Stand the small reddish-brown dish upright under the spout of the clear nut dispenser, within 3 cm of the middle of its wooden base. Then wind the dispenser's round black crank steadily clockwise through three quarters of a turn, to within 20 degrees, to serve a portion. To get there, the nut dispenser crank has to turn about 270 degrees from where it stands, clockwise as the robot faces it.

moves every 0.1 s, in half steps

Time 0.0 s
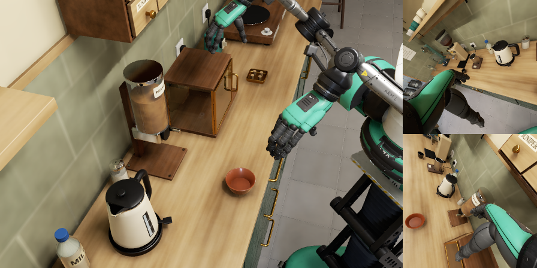C544 R513672534500600500410500457096t515488623i521606624m504606625r487607622l472604602e589680573 L545666419500600500590500543096t515512623i521394624m504394625r487393622l472396602e625646372

hold
R503510501498500501500t500506501i500494501m500494500r500494500l500496502e479536498
R503524492498496505500t500511501i500489501m500488500r500488500l500491504e434594482
R501538484497494508500t500511501i500488501m500488500r500488500e398640454
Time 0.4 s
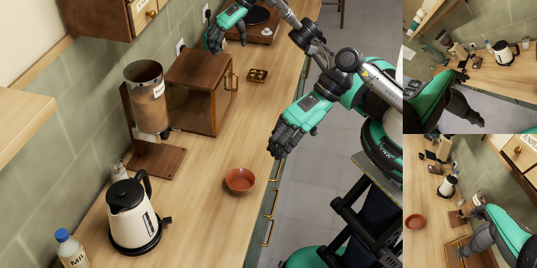C544 R514675533497600499410497456086t515496624i521597626m504598625r487598622l472598605e583689572 L545666419500600500590500543096t515512623i521394624m504394625r487393622l472396602e624647372

R502560481493494510500t500512500i500488500m500488500r500488500e410652438
R507580477490494511500t500512500i500489500m500488500r500488500l501495503e455644446
R514598478488494512500t500512500i500489500m500488500r500488500l501490503e503634463
R520600477489492514500t500513500i500489500m500488500r500488500l500486503e538622478
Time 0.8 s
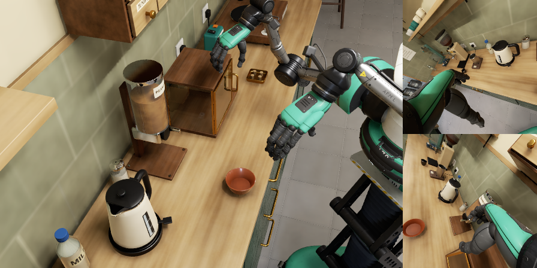C544 R514691528488599491413485452058t515510624i521583626m504583625r488584622l473589609e572719561 L544666419500600500590499543096t515512623i521394624m504394625r487393622l472396602e624647372

R521598475490492516500t500511500i500488500m500488500r500488500l500484501e562610487
R521598473490492516500t500510500i500488500m500488500r500488500l500488500e579602490
R522600470490492516500t500509500i500494500m500495500r500495500l500490500e583602475
R522598470490492516500t500503500i500495500m500495500r500495500l500495500e582602454
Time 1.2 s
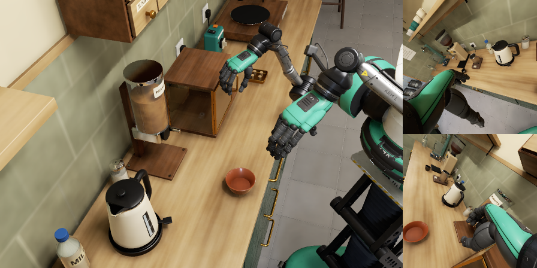C544 R518712522477596483419471449034t515522624i521571626m504572625r488572622l472573609e587742558 L545666419500600500590500543096t515512623i521394624m504394625r487393622l472396602e625647372

R523596468488492517500t500503500i500497500m500497500l500496500
R524596467487492515500m500499500
R528596465489492514500t501511498i500493499m500497499l500499500
R529594467490490516500t500502500i500499500m500499500
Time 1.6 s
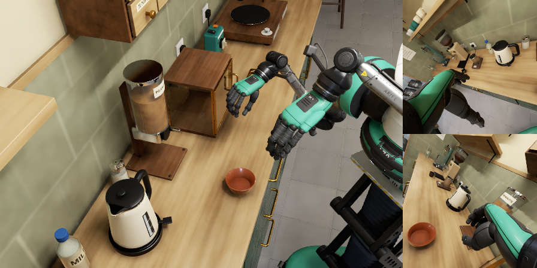C544 R523732515467591473426458448024t515528624i521566625m504569625r488569622l473571609e606760543 L545666419500600500590500543096t515512623i521394624m504394625r487393622l472396602e624646372

R530594464490490516500i500501500e616542427
R531594462490492516500e630514456
R534594463490492516500e638488483
R536592464489492514500e629470498
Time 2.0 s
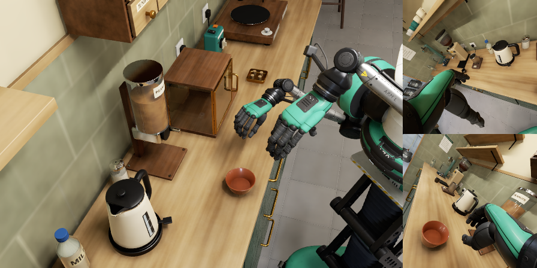C544 R529751507459584464435446447028t515525624i521568625m504568625r488569622l473571609e632764532 L545666419500600500590500543096t515512623i521394624m504394625r487393622l472396602e624647372

R536592464487492515500e612458504
R535590462487492515500e592456509
R532576468491494513500e566462510
R524558476493496510500e541474508
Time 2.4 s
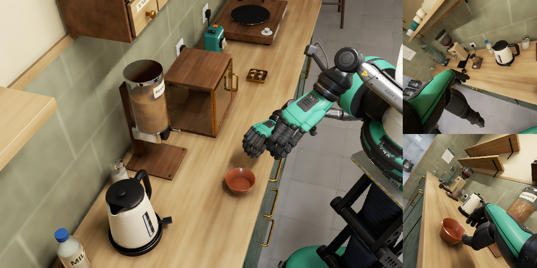C544 R536767499453577456443436448028t515525624i521568625m504568625r488569622l473571609e652756533 L545666419500600500590500543096t515512623i521394624m504394625r487393622l472396602e625646372

R513532485e520486504
Re505496502
R502500499
hold
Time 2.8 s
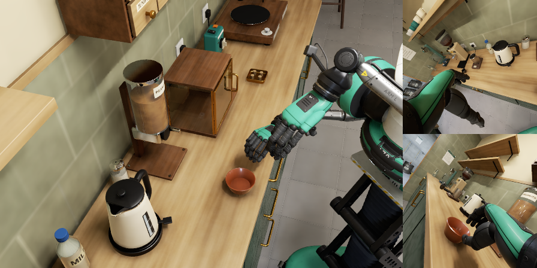C544 R537770498452576455444435449028t515525624i521568625m504568625r488569622l473571609e654754534 L545666419500600500590500543096t515512623i521394624m504394625r487393622l472396602e625646372

R500500500
R496506495e496500506
R492516488e492500512
R487528482e487500519
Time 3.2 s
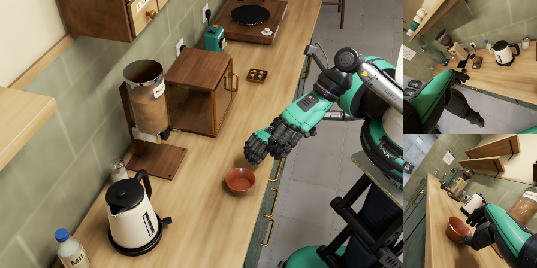C544 R536773497452576455445435449028t515525624i521568625m504568625r488569622l473571609e654754535 L545666419500600500590500543096t515512623i521394624m504394625r487393622l472396602e625646372

R484540479e482500524
R481546478e476500524
R482548480e475502522
R485540482e477502517
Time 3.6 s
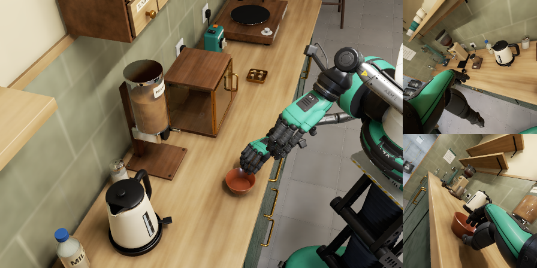C544 R532782492452576455444435449028t515525624i521568625m504568625r488569622l473571609e649754540 L545666419500600500590500543096t515512623i521394624m504394625r487393622l472396602e625646372

R490530487e482502513
R493516494e490502507
Re495502502
hold
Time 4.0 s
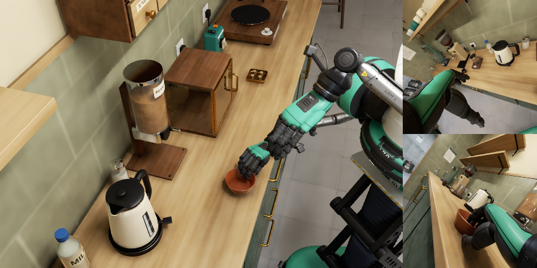C544 R530785491452576455444435449028t515525624i521568625m504568625r488569622l473571609e647755542 L545666419500600500590500543096t515512623i521394624m504394625r487393622l472396602e625647372

hold
hold
hold
Rt500505500i500495500m500495500r500495500l500496500
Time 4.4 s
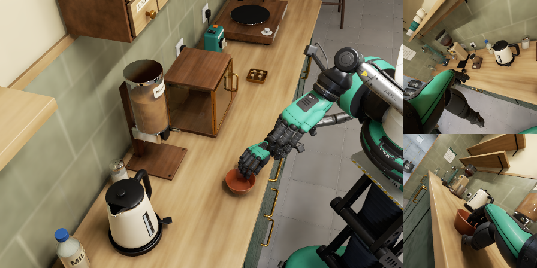C544 R530785491452576455445435449028t515525624i521568625m504568625r488569622l473571609e647755542 L545666419500600500590500543096t515512623i521394624m504394625r487393622l472396602e625647372

Rl500495500
Rt500505500i500494500m500495500r500495500l500495500
Rt500505500i500494500m500495500r500494500l500495500
Rt500504500i500494500m500495500r500495500l500495500
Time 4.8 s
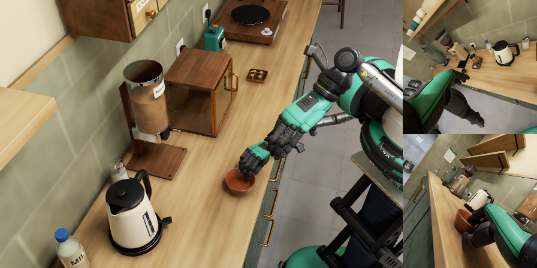C544 R530785491452576455444435449014t515532625i521561626m504562626r487562622l472564609e647755542 L545666419500600500590500543096t515512623i521394624m504394625r487393622l472396602e625647372

Rt500504500i500494500m500495500r500494500l500495500
Rt500505500i500494500m500495500r500499500l500495500
Rt500505500i500494500m500495500l500495500
R500500500t500505500i500494500m500495500r500501499l500494500
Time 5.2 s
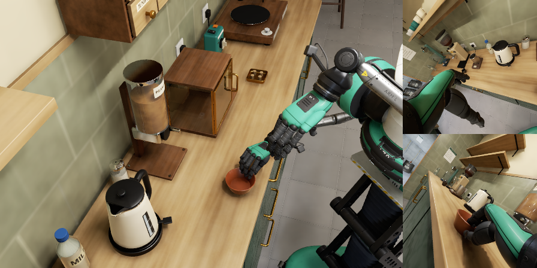C544 R530785491452576455445435448003t515536625i521554626m504555626r487561622l472560610e647755542 L545666419500600500590500543096t515512623i521394624m504394625r487393622l472396602e625647372

Rt500501500m500494500l501494500
R496494502t501511496i499493497m500498498r500498499l501491499
R486478504500504500500t503526489i499485493m500495497r500497499l501493499
R471460509500512500500t505538480i498480490m501493495r501496499l500496500
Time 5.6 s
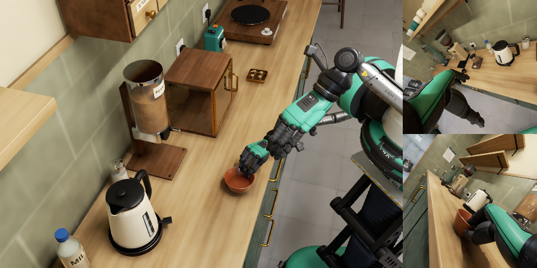C544 R529782492451576456444435449000t516538624i522552626m504553625r487559621l472551609e646755543 L545666419500600500590500543096t515512623i521394624m504394625r487393622l472396602e625647372

R451446518498522501500r501496499l500499500
R436448523498528501500t503532484i497482491m501492496l500498500
R428470524498534501500t504534482i497479490m500490495r500496499
R425492523501538502500i497478489
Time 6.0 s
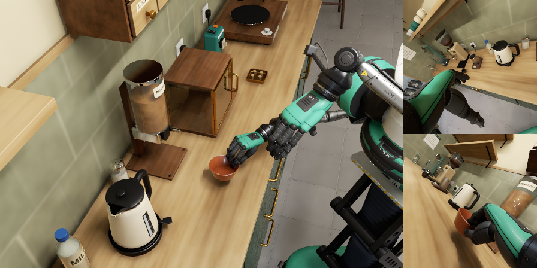C544 R515775497444576467434435463000t516540624i522553626m504553625r488558621l472550609e640757544 L545666419500600500590500543096t515512623i521394624m504394625r487393622l472396602e625647372

R423502524501540502500e465552415
R421504525500538500500e456544417
R419504526500538500500e446538421
R416506527500538500500e439534420
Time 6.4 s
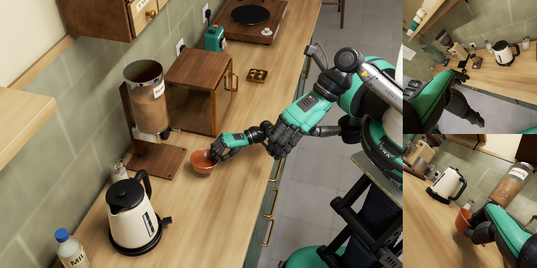C544 R498775503437576483427435482000t516540624i521553626m504552625r488557621l472549609e630766528 L545666419500600500590500543096t515512623i521394624m504394625r487393622l472396602e625646372

R409508528503538501500e428528423
R403508529503538501500e419518429
R401510530501536502500e412508437
R405510528500532500500e413500434
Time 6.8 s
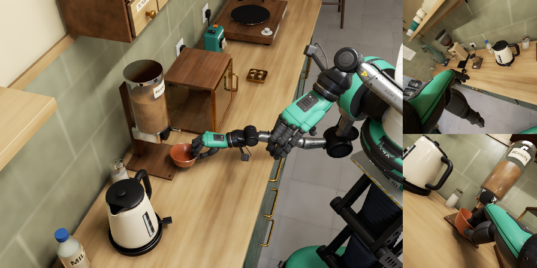C544 R478777511434575500425434501000t516540624i521553626m504552625r488557621l472549609e614770515 L545666419500600500590500543096t515512623i521394624m504394625r487393622l472396602e625647372

R417510525502526499500e418494432
R432506520502520499500
R453504513501514502500
R472502506501508502500
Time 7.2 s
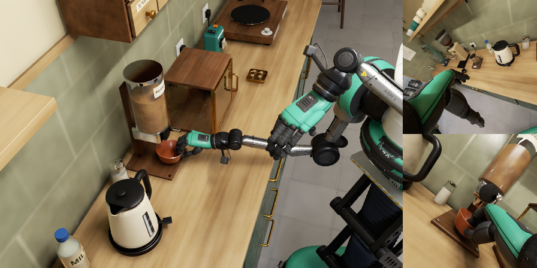C544 R465779515435576508425434510000t516540624i521553626m504552625r488557621l472549609e599768504 L544666419500600500590500543096t515512623i521394624m504394625r487393622l472396602e625647372

R490502502
R498500501t503533482m501492496
hold
hold
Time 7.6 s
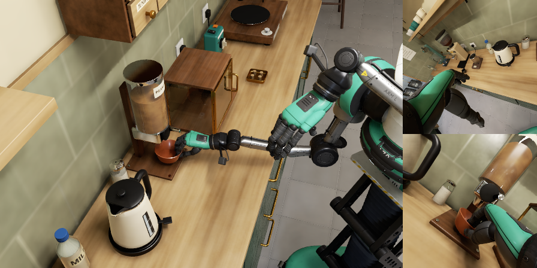C544 R464779516435575509425434511000t516540624i521553626m505553625r488557621l472549609e598768503 L545666419500600500590500543096t515512623i521394624m504394625r487393622l472396602e625647372

R492500501
R480502505
R466506507
R460510509
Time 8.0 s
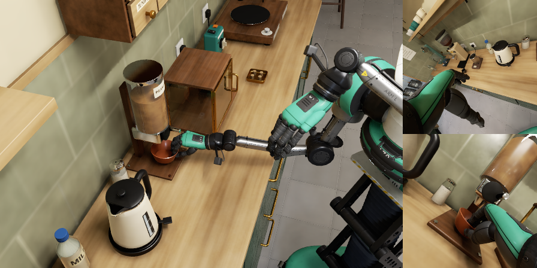C544 R459780517435575509425434511000t516540624i521553626m505553625r488557621l472549609e594767504 L545666419500600500590500543096t515512623i521394624m504394625r487393622l472396602e625647372

R466512507
R476512504
R489506501
R498502501
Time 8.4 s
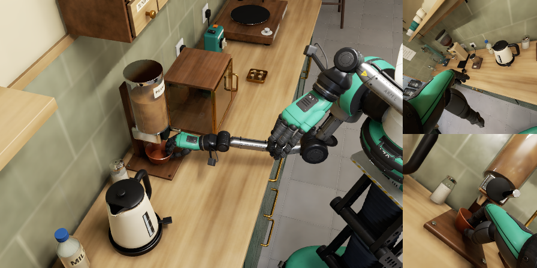C544 R455782518435575509425434510000t516540624i521553626m505553625r488557621l472549609e589765505 L545666419500600500590500543096t515512623i521394624m504394625r487393622l472396602e625647372

hold
Rt502532482i498477488r500497499
Rt501525488i498482492m500493497r500498499
Rt500509497i500494498m500498499r500499500
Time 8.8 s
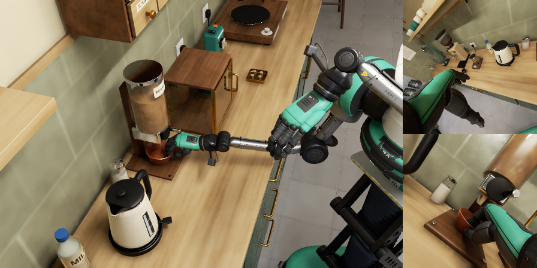C544 R455782518435575509425434510000t516540624i521553626m505553625r488557621l472549609e589765505 L545666419500600500590500543096t515512623i521394624m504394625r487393622l472396602e625647372

Rt500499500i501500500m500501500r500501500l500501500
Rt500499500i500501500m500501500r500502500l500502500
Rt500499500i500502500m500502500r500502500l500503500
Rt500498500i500502500m500502500r500502500l500503500
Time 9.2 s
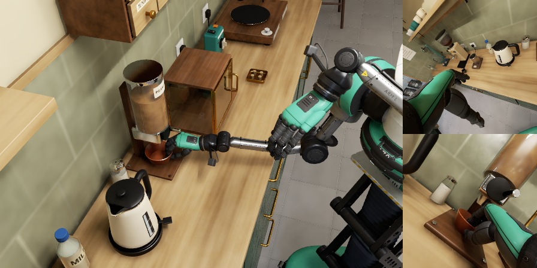C544 R455782518435575509425434510002t516538624i522556626m505556626r488560621l472551609e589765505 L545666419500600500590500543096t515512623i521394624m504394625r487393622l472396602e625647372

Rt500494500i500508500m500505500r500505500l500507500
Rt500487500i499511499m500511500r500512500l500515500
Ri499511499m500512500r500513500
Rt499492500r500509500
